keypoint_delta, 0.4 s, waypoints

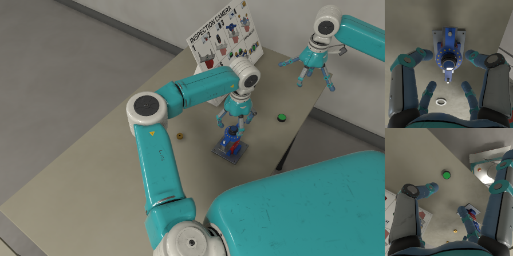R 379 677 750, 0 100 0, -64 0 -77, 50, tips 0 -32 123, 93 0 111, 0 32 123, -95 0 110. L 138 747 614, 0 100 1, 98 0 18, 72, tips 0 43 123, 42 0 123, 0 -42 123, -42 0 123. Camera 897, 0 78 62, 100 0 0

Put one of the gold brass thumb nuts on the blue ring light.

R500500500503500504497500497t500500500i503500497m500500500r498500499 L493499502483500499515500499t500490500i490500500m500510500r510500500
